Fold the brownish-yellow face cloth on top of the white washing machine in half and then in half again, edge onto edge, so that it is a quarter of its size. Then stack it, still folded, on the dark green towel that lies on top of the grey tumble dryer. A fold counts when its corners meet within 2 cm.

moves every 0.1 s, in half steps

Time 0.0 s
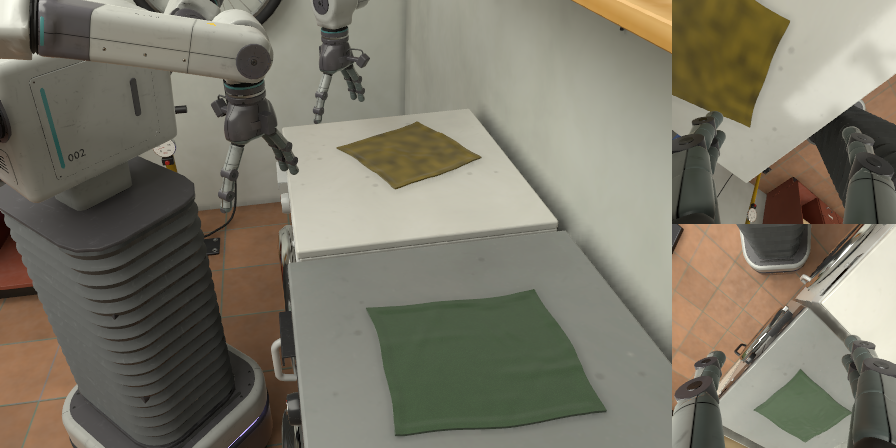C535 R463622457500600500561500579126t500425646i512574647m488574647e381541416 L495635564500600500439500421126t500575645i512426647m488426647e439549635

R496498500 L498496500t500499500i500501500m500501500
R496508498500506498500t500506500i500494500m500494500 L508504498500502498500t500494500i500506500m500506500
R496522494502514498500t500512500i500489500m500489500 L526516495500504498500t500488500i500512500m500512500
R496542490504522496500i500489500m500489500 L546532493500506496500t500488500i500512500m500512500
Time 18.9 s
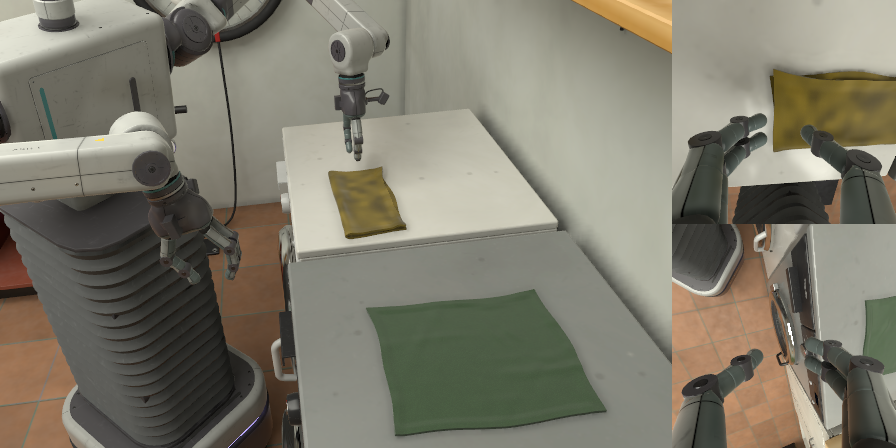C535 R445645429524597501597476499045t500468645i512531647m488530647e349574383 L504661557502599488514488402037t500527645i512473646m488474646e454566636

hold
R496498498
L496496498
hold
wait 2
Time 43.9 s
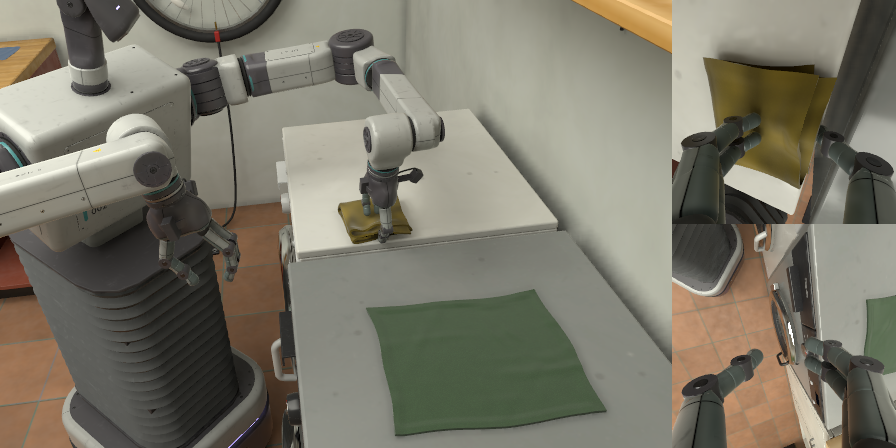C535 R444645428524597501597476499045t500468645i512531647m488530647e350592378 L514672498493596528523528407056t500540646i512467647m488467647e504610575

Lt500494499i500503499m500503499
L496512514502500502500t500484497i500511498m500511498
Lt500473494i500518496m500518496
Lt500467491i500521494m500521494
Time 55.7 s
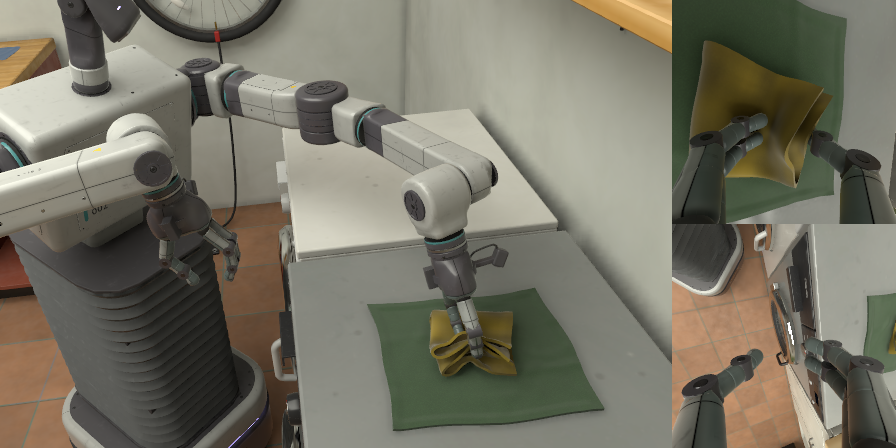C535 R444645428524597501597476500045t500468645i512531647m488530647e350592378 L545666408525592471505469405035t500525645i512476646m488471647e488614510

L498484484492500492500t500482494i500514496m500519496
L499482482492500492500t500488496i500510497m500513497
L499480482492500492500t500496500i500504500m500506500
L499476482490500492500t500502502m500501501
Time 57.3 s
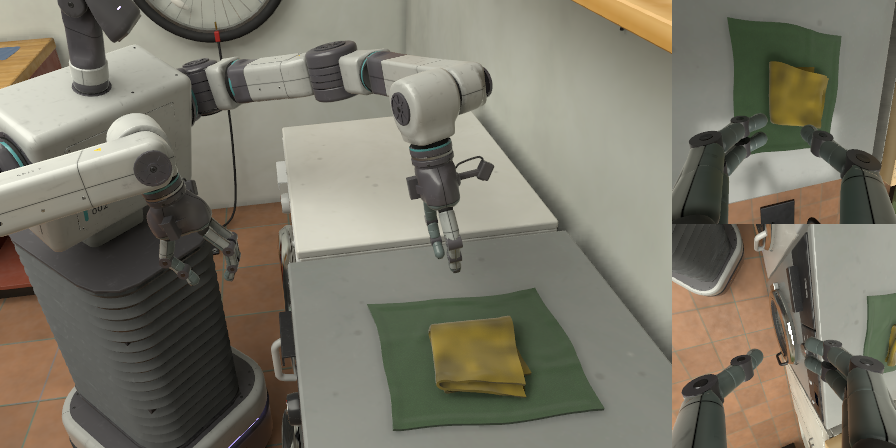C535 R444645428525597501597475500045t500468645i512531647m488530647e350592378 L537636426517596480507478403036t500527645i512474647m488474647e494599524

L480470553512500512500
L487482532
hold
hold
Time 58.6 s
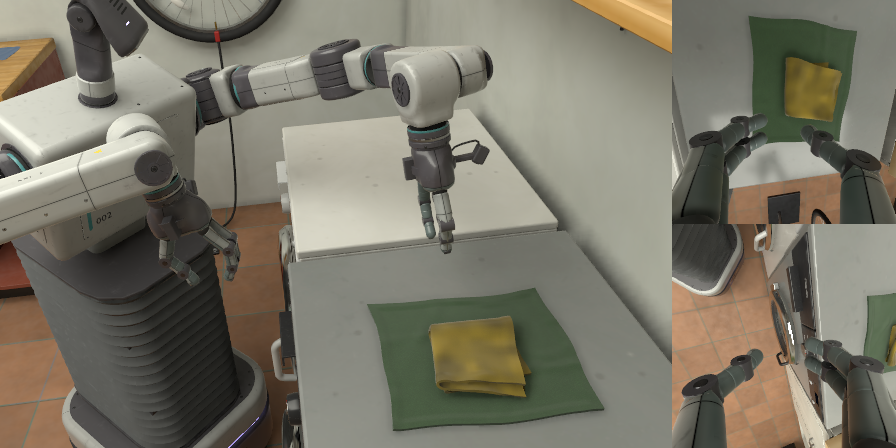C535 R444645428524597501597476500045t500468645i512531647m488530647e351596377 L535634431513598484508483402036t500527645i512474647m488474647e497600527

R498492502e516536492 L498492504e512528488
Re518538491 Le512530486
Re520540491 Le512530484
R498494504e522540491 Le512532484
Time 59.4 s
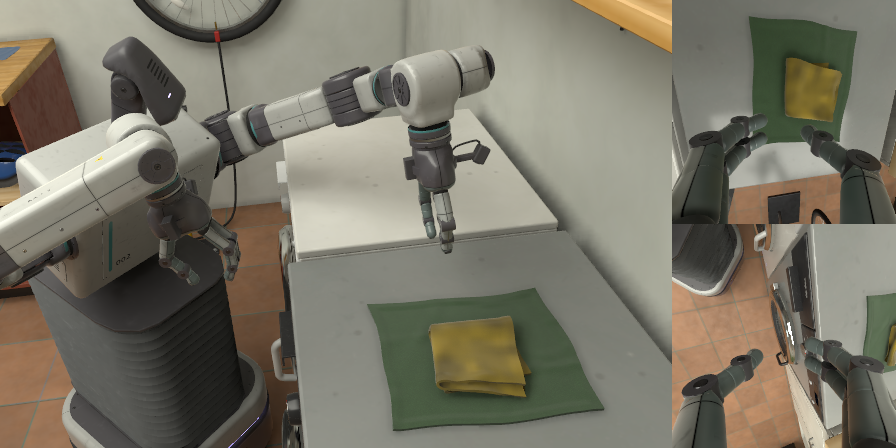C535 R444645428524597501597476500045t500468645i512531647m488530647e358613373 L535633431513598484508483402036t500527645i512474647m488474647e502613524

Re524538495 L496496502e505532478
R498498502e522534495 Le505530478
Re520528495 L498498502e503526480
R498496502 L498496502500500500500e501516482
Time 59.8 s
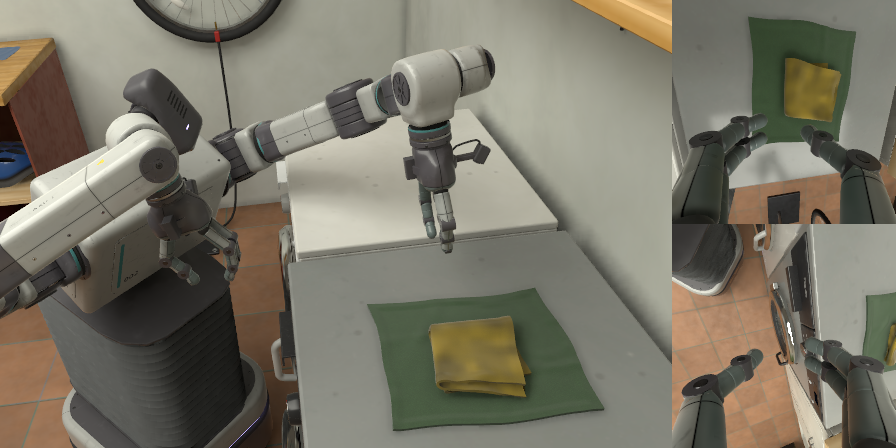C535 R444645428525597501597475500045t500468645i512531647m488530647e361619372 L535633431513598484508483402036t500527645i512474647m488474647e503618522

R496502504 Le502516484
hold
R500500500
hold
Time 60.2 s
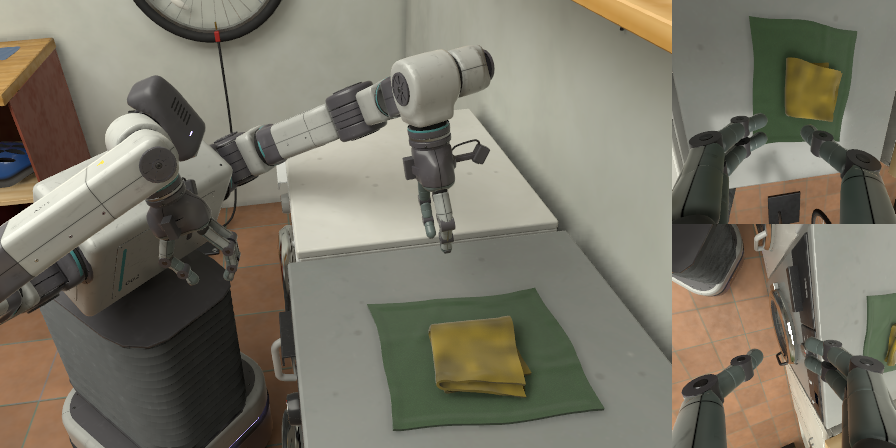C535 R444645428525597501597475500045t500468645i512531647m488530647e362621372 L535633431513598484508483402036t500527645i512474647m488474647e503619521

hold
R500500502
E499499
E490484
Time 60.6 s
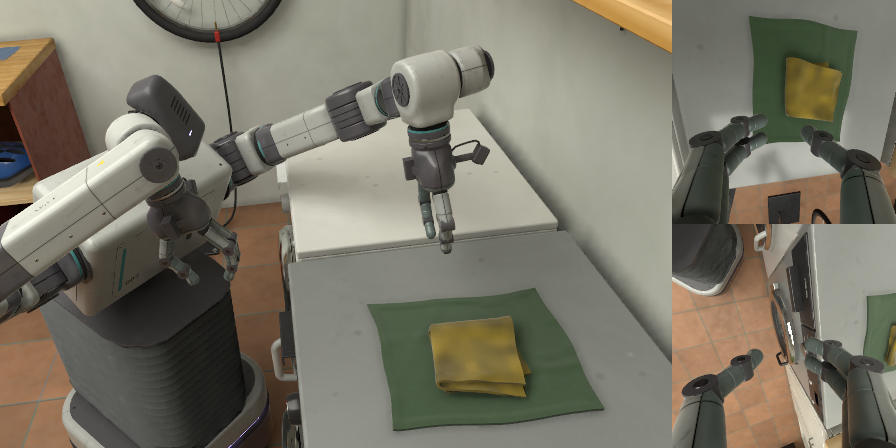C535 R444645428525597501597475500045t500468645i512531647m488530647e362621372 L535633431513598484508483402036t500527645i512474647m488474647e503619521

E473455
E452420
E434391
E426377
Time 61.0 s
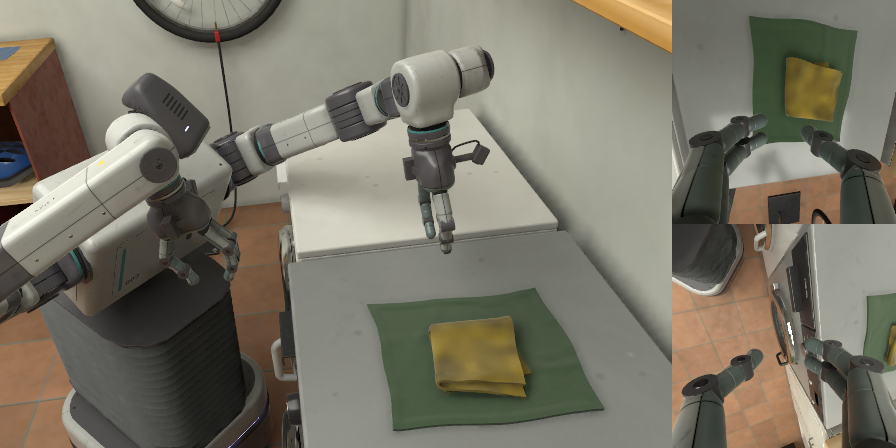C535 R444645428525597501597475500045t500468645i512531647m488530647e362621372 L535633431513598484508483402036t500527645i512474647m488474647e503619521

E429382
L499498502 E443406
E464441
hold
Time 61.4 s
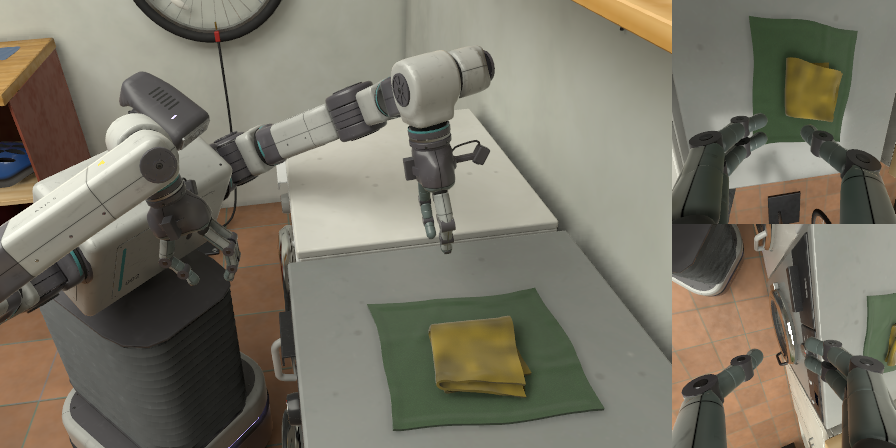C535 R444645428525597501597475500045t500468645i512531647m488530647e362621372 L535633431513598484508483402036t500527645i512474647m488474647e503619521

hold
hold
hold
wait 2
R516498496504508500500t500501500i500499500m500499500 L497498517
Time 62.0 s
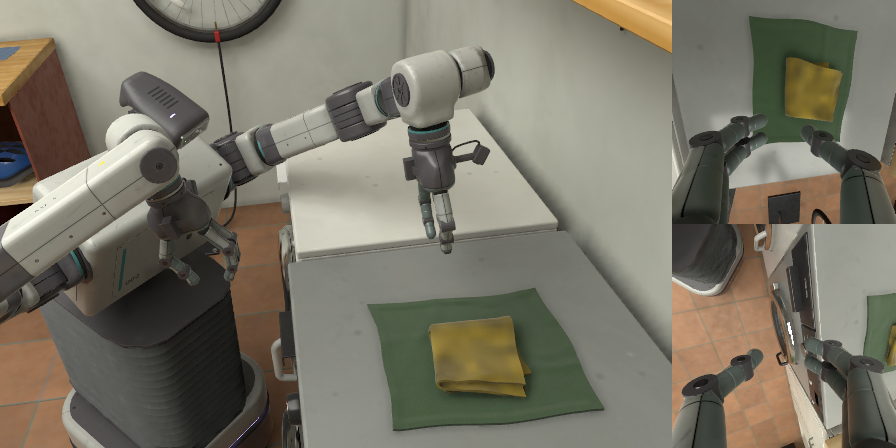C535 R444645428524597501597476500045t500468645i512531647m488530647e362621372 L535633431513598484508483402036t500527645i512474647m488474647e503619521

R535500489508518498500t500504499i500497499m500497499 L499498534
R554502484512526496500t500501500i500499500m500499500 L501498551
R567502482514532497500 L501498560
R572502479516534496500e532500506 L500496565
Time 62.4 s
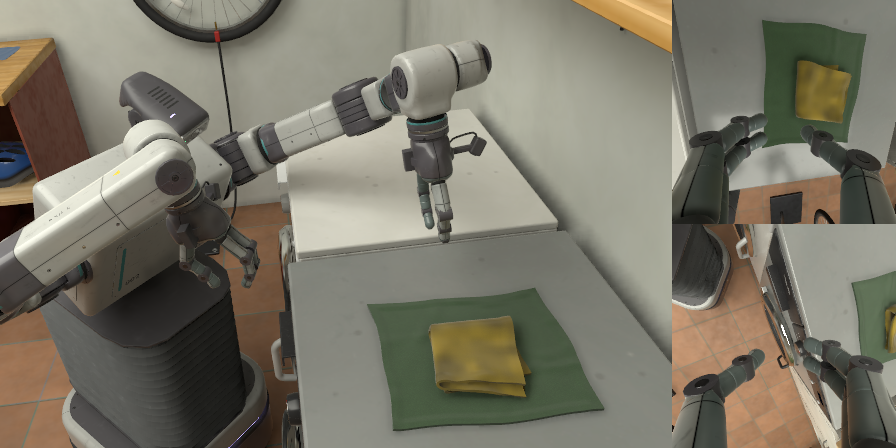C535 R454646425526596505595475482042t500470645i512529646m488529646e366622372 L536634439513598484508483402036t500527645i512474647m488474647e507620530

R572502479516536496500 L500496567
R570500478515534495500 L500496565
R570500478515534495500 L499498564
R571502477515534495500 L500498563
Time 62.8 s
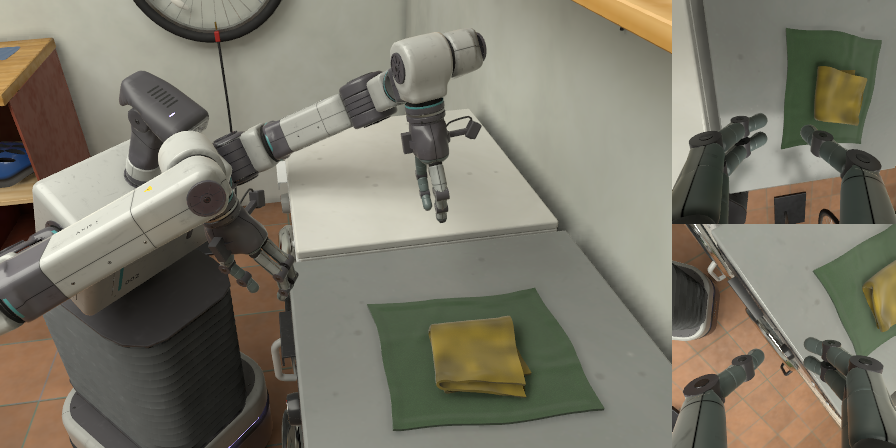C535 R470646419531595508586476456043t500470645i512530647m488529647e373621373 L536633453514598484508483402036t500527645i512474647m488474647e511622543

R570502478515534495500 L499496561
R570502478515534495500 L498496562
R566502480515534495500e532502511 L499496559
R568502479516536496500 L500496558
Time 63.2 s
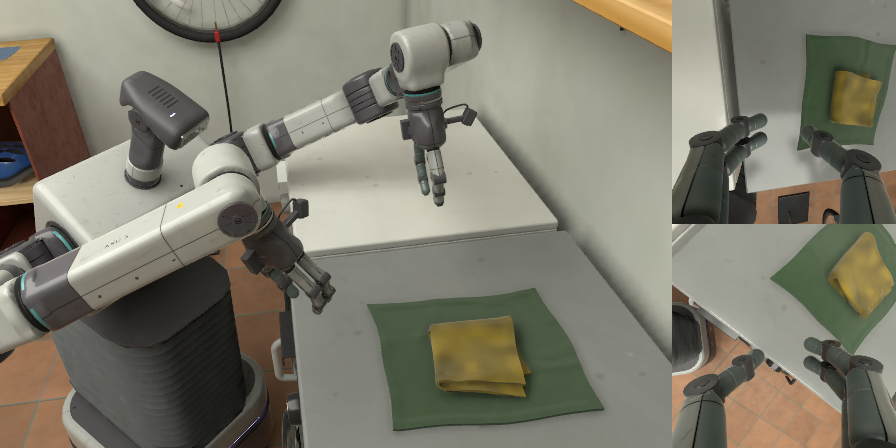C535 R484647414536593511572480434043t500470645i512530647m488529647e380622375 L537633465513598484508483402036t500527645i512474647m488474647e512625554

R566504480516534496500 L499496555
R565506478515534495500 L499498552
R567508477515534495500 L499498550
R575508475515534495500 L497496551
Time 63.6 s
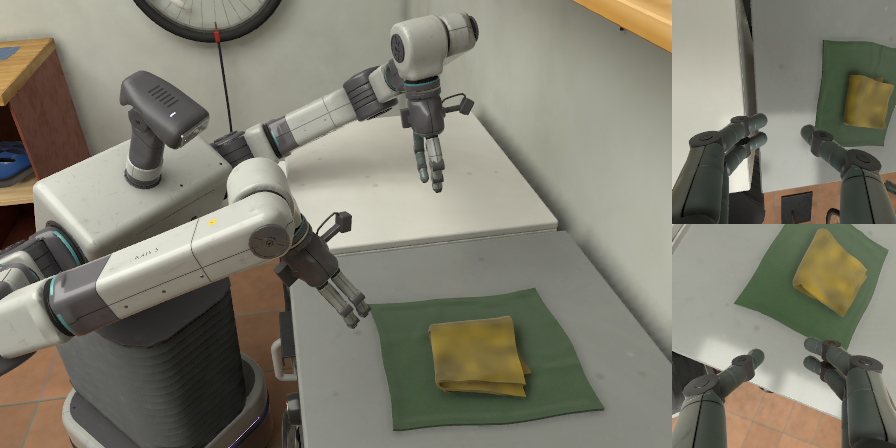C535 R499649409541590511553486416043t500470645i512530647m488529647e387623377 L538634476513598484508483402036t500527645i512474647m488474647e512627563

R585514473517534494500 L498494557
R589516473515534495500 L501496555
R591520472515536495500e566516536 L499496552
R587520474515534495500e566518541 L498498546e493508530
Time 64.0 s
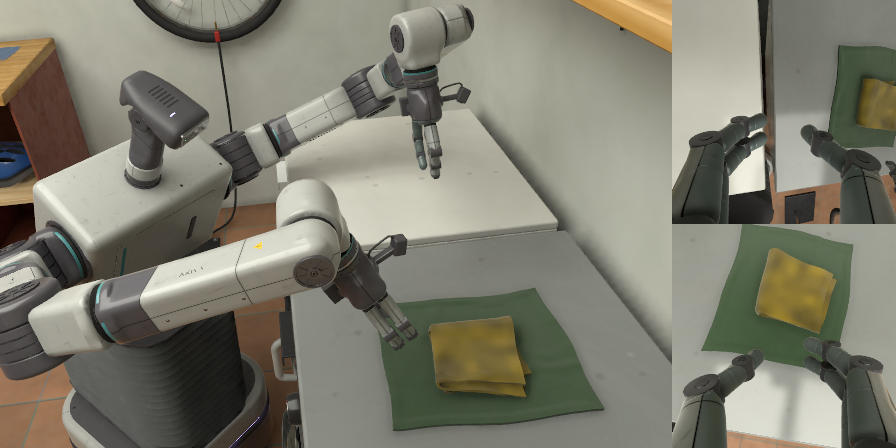C535 R517653403546588511530496405043t500470645i512530647m488529647e400626383 L539633487513598484508483402036t500527645i512474647m488474647e511630571

R582520472515534495500e564526542 L498496539
R579520474515532495500e566528547 L497494538
R579522474515532495500 L497496538
R577522474513532495500 L498498537
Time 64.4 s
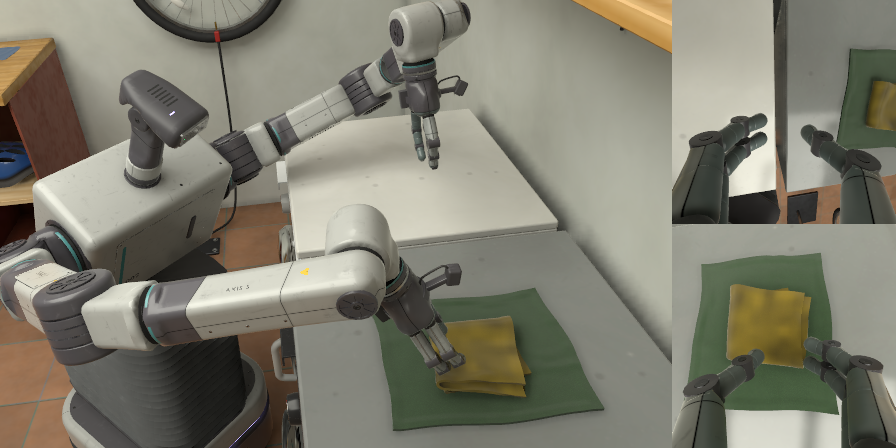C535 R535658397551585509508506400043t500470645i512530647m488529647e413630392 L539633496513598484508483402036t500527645i512474647m488474647e510631578

R571520477513530495500 L497496533
R560514481509526495500 L496496527
R538508487506518495500 L497496520e496500509
R518502495503510496500 Le497498504
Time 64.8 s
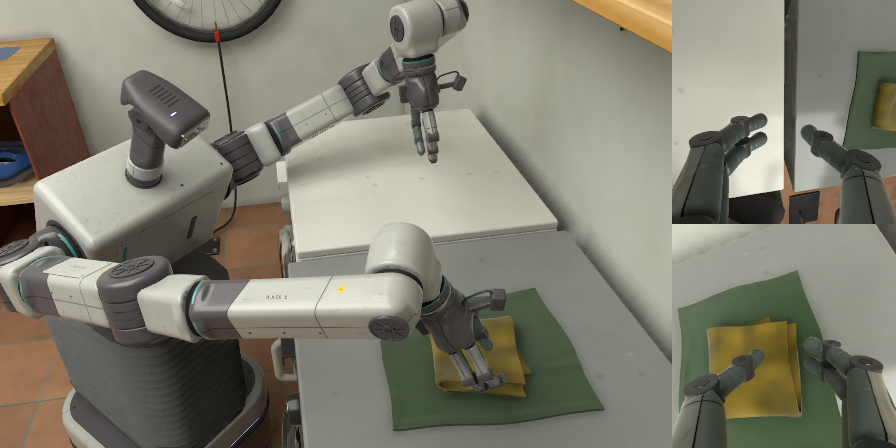C535 R548661392555584506490514401043t500470645i512530647m488529647e425636405 L539633501513598484508483402036t500527645i512474647m488474647e508632582

hold
R494496501
hold
hold
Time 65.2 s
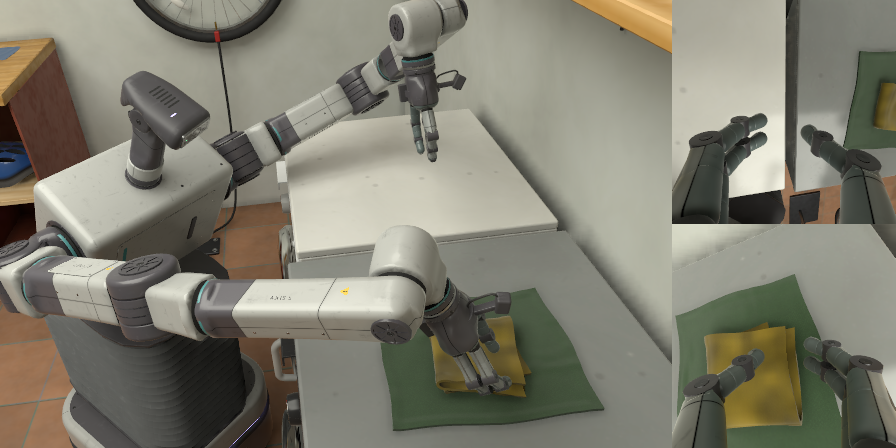C535 R549662392555583506489514402043t500470645i512530647m488529647e426636407 L539633502513598484508483402036t500527645i512474647m488474647e508632583

hold
hold
L498496496
hold
hold
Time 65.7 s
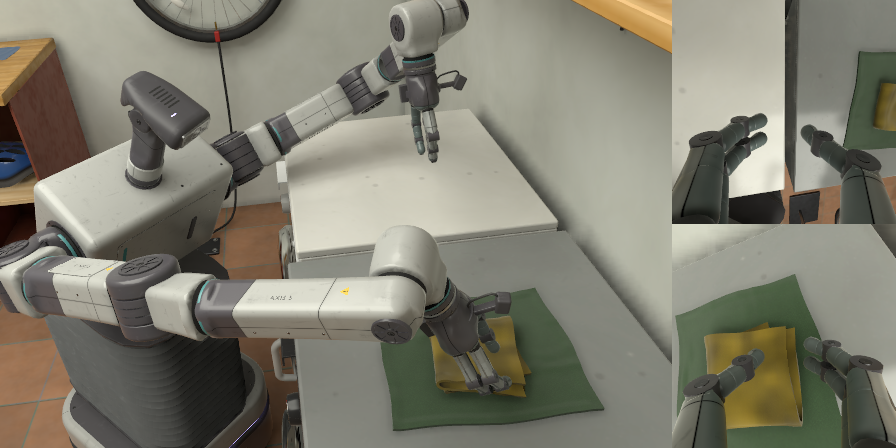C535 R549662392555583506489514402043t500470645i512530647m488529647e426636407 L539633501513598484508483402036t500527645i512474647m488474647e508632582

hold
R494512501497500499500
R495528503496500500500
R494538501494500501500
R496534500
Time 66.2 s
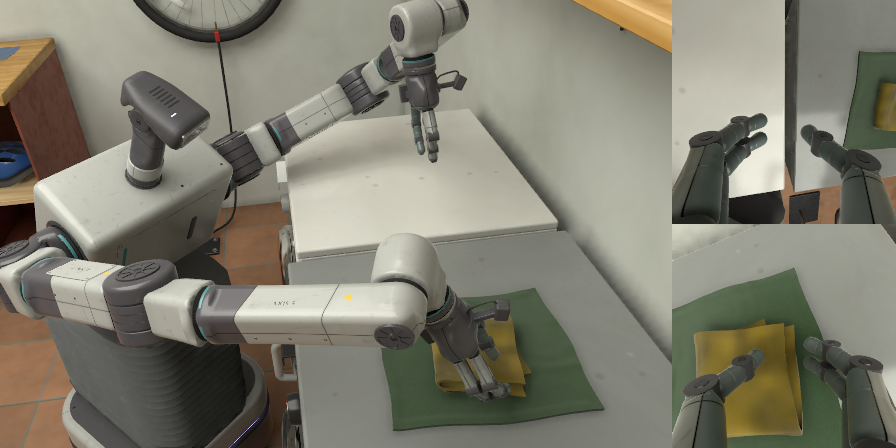C535 R549667392555583503489511401043t500470645i512530647m488529647e425638404 L539633501513598484508483402036t500527645i512474647m488474647e508632582

R494526501 L496496500
R494516501
R494506501
hold
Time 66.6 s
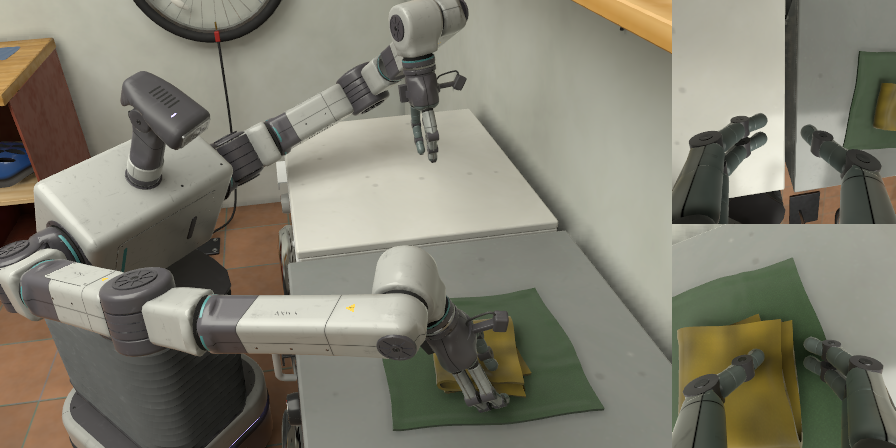C535 R550671392555584503489511401043t500470645i512530647m488529647e424639402 L539633501513598484508483402036t500527645i512474647m488474647e508632582

R494498501
hold
Rt500503500i500497500m500497500
R495498503497500499500t500505500i500495500m500495500
R495498507496500500500i500495500m500495500
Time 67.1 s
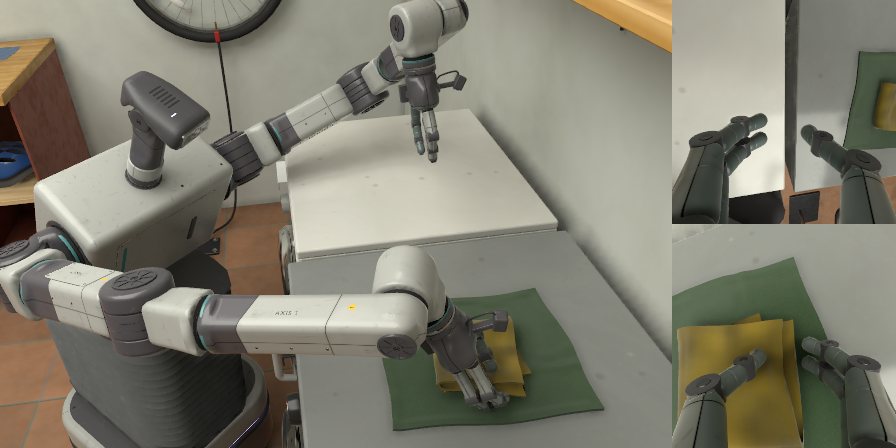C535 R550671392555583502489510401037t500472645i512527647m488526647e424639402 L539633501513598484508483402036t500527645i512474647m488474647e508632582

R495496507496500500500t500505500i500495500m500495500
R496496509t500505500i500495500m500495500
R495498507t500505500i500495500m500495500
R495498507t500505500i500495500m500495500
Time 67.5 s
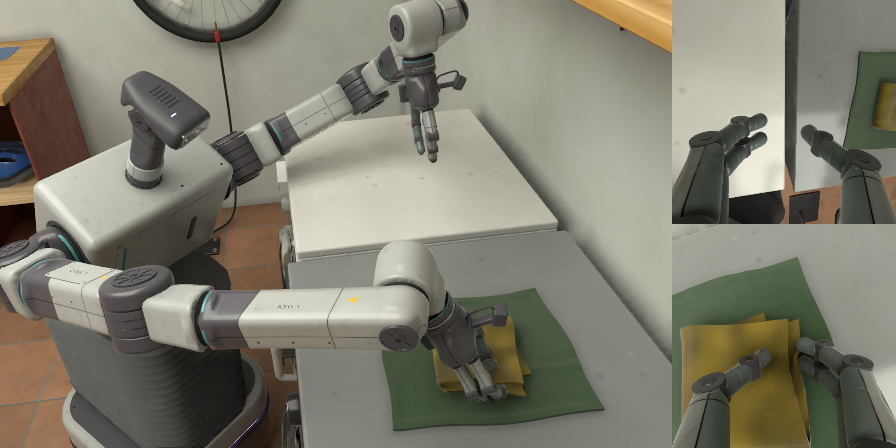C535 R550671394555584501489508401026t500478645i512521647m488521647e424638403 L539633501513598484508483402036t500527645i512474647m488474647e508632582

R495498507t500505500i500495500m500495500
R495496507t500505500i500495500m500495500
R495496507t500505500i500495500m500495500
R495496507t500505500i500495500m500495500
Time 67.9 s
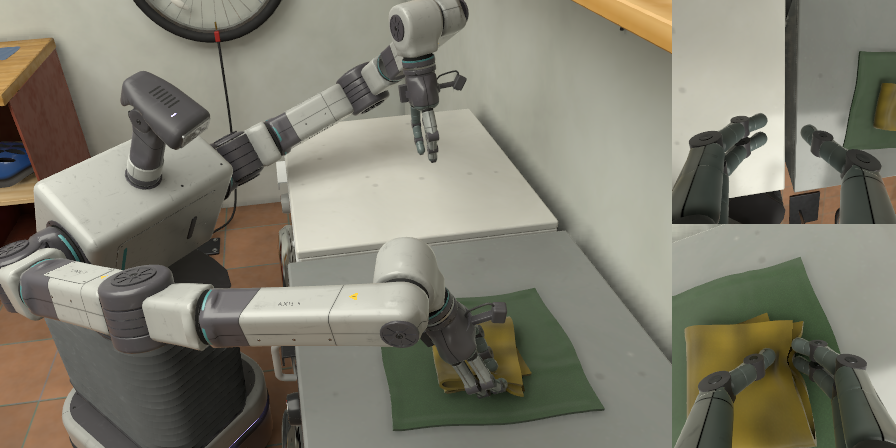C535 R550671395555584501489508401016t500482646i512516647m488516647e424638403 L539633501513598484508483402036t500527645i512474647m488474647e508632582

R495498507t500505500i500495500m500495500
R495498507t500505500i500495500m500494500
R495498507t500506500i500495500m500494500
Rt500506500i500495500m500493499
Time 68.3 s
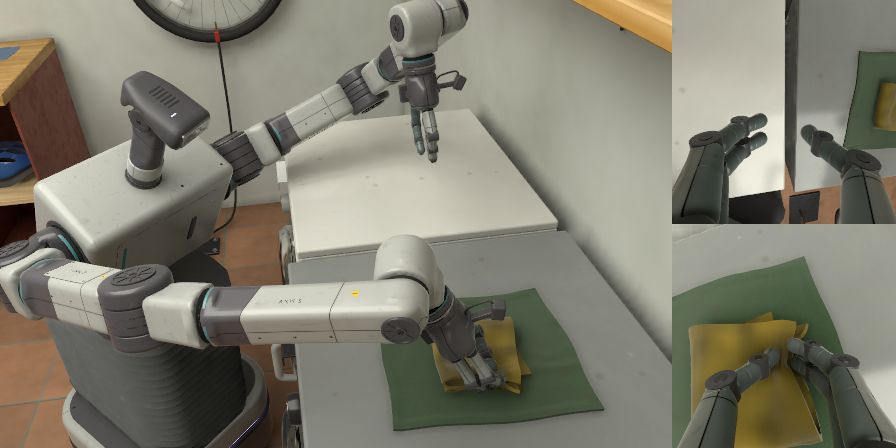C535 R550671396555584501489508401007t500487646i512510647m488513648e424638403 L539633501513598484508483402036t500527645i512474647m488474647e508632582

R496498504t500506500i500495500m500492499
Rt500507500i500495500m500491499
Rt500502499i500494500m500496499
Ri500494500m500496498
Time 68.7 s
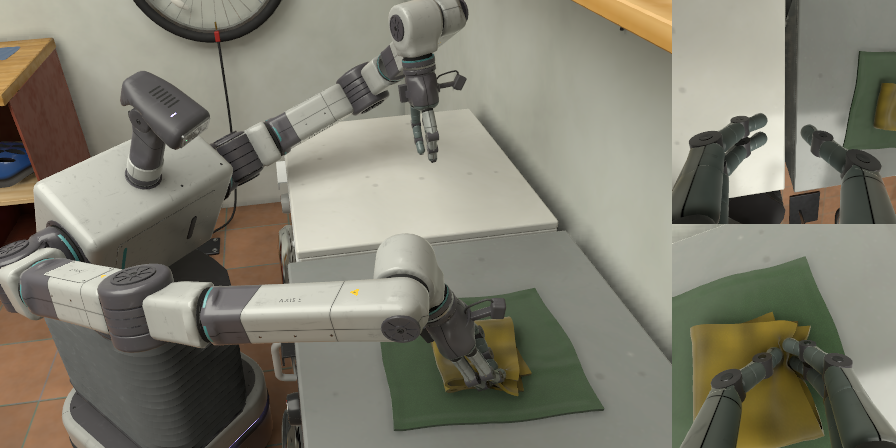C535 R550671397555584501489508401003t500489647i512506647m488512649e424638403 L539633501513598484508483402036t500527645i512474647m488474647e508632582

Ri500493499
Rt500517493i500491495m500485494
Rt500528486i500483490m500476489
Rt500536478i500477485m500469484
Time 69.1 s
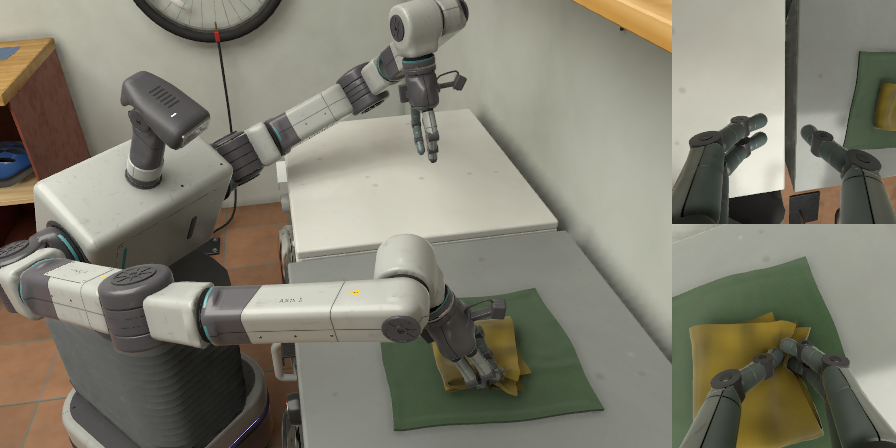C535 R550671397555584501489508401000t500492646i512504647m488510648e424638403 L539633501513598484508483402036t500527645i512474647m488474647e508632582

hold
Rm500471484
hold
R494494501
R494490501
R495482503
R495474503
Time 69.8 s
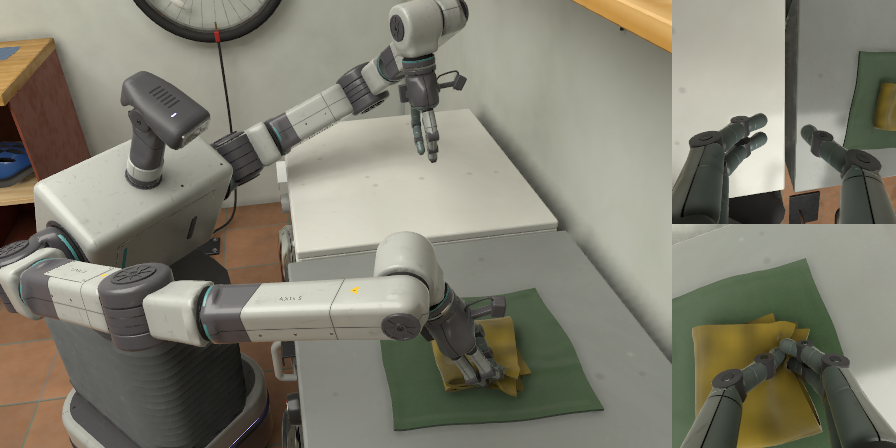C535 R550670397555584501489508401000t500493646i512504646m488509648e424637403 L539633501513598484508483402036t500527645i512474647m488474647e508632582

R495468507
R494466510
R492466515
R492468515
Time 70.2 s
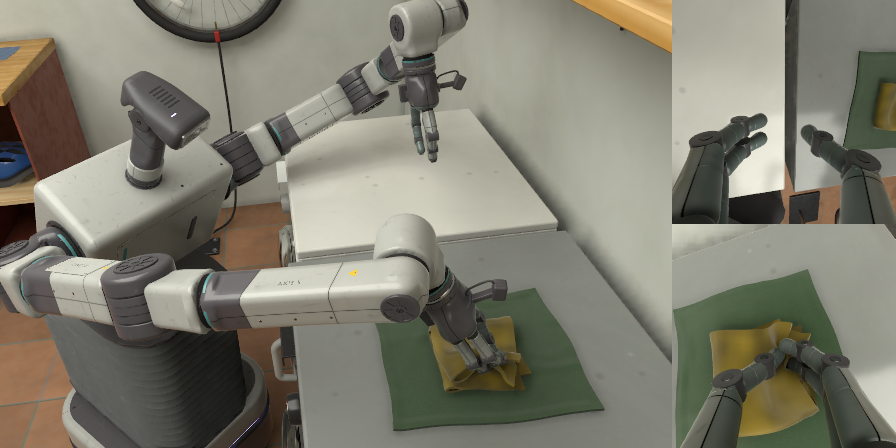C535 R550663399555584501489508401000t500493646i512504646m488509648e425635406 L539633501513598484508483402036t500527645i512474647m488474647e508632582

R493474513
hold
hold
R494498501
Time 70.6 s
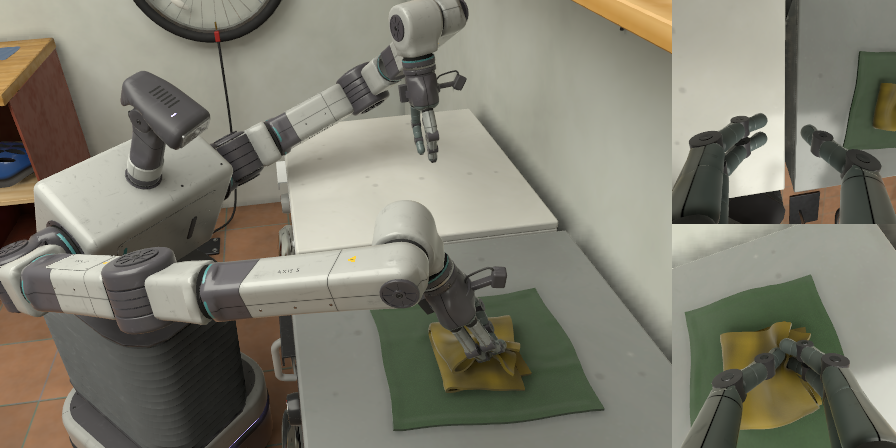C535 R550660400555584501489508401000t500493646i512504646m488509648e426633407 L539633501513598484508483402036t500527645i512474647m488474647e508632582

hold
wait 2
R492496502
hold
hold
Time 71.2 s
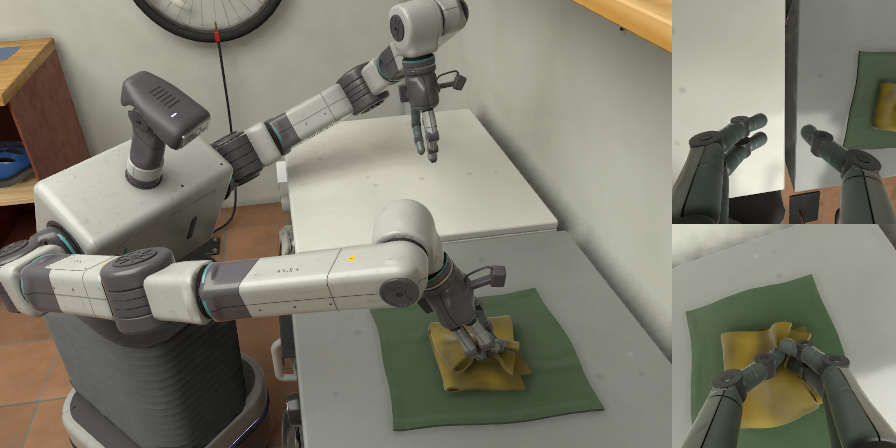C535 R550660400555584501489508401000t500493646i512504646m488509648e425633407 L539633501513598484508483402036t500527645i512474647m488474647e508632582

hold
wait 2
R491488513497498499500
R488478529494496501500
R485464546489494501500
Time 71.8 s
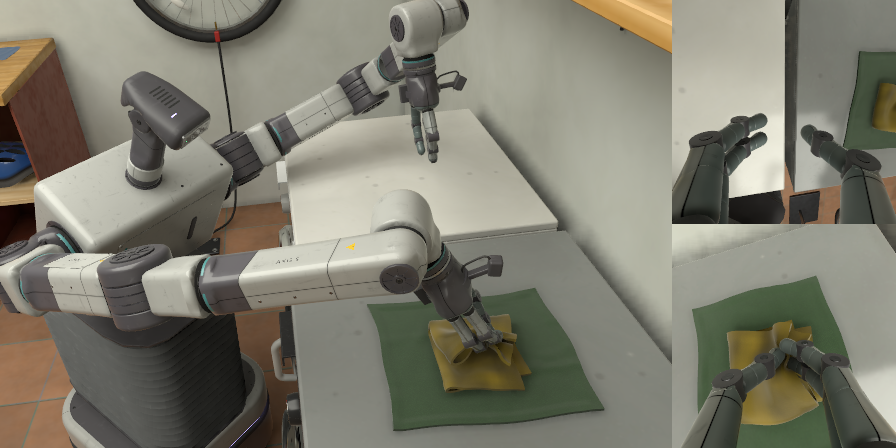C535 R549657404554584499491505401000t500493646i512504646m488509648e425631407 L539633501513598484508483402036t500527645i512474647m488474647e508632582

R486460556487492500500
R483462565484490499500
R483468569482490500500t500531479
R483476572482488500500
